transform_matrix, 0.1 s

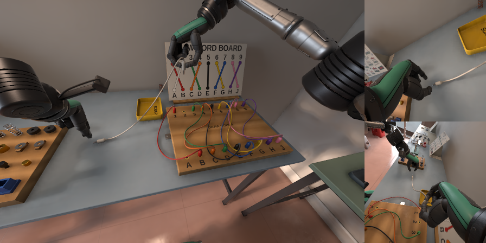R 596 -103 1024, -30 7 -95, 23 97 -1, 2, tips 19 34 106, 18 57 108, 6 45 63, -10 43 56, -22 42 51. L 514 204 875, 1 0 -100, -91 -41 -1, 12, tips 15 -28 124, 15 -66 126, 7 -43 74, -10 -40 66, -22 -39 59. Base. Camera 214 -18 1166, 71 -18 -68, -19 -98 6
right matrix: -0.925 0.232 -0.301 0.596 0.223 0.973 0.065 -0.103 0.308 -0.007 -0.951 1.024; gripper: 0.002; thumb: 0.019 0.034 0.106; index: 0.018 0.057 0.108; middle: 0.006 0.045 0.063; ring: -0.010 0.043 0.056; little: -0.022 0.042 0.051
left matrix: 0.409 -0.913 0.012 0.514 -0.913 -0.409 -0.002 0.204 0.007 -0.010 -1.000 0.875; gripper: 0.012; thumb: 0.015 -0.028 0.124; index: 0.015 -0.066 0.126; middle: 0.007 -0.043 0.074; ring: -0.010 -0.040 0.066; little: -0.022 -0.039 0.059
base: 0.000 0.000 0.000

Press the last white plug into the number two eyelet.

right matrix: -0.925 0.232 -0.301 0.596 0.223 0.973 0.066 -0.103 0.308 -0.006 -0.952 1.024; gripper: 0.000; thumb: 0.020 0.042 0.102; index: 0.021 0.046 0.102; little: -0.021 0.041 0.052
left matrix: 0.406 -0.914 0.011 0.514 -0.914 -0.407 -0.001 0.203 0.006 -0.010 -1.000 0.875; little: -0.021 -0.039 0.059
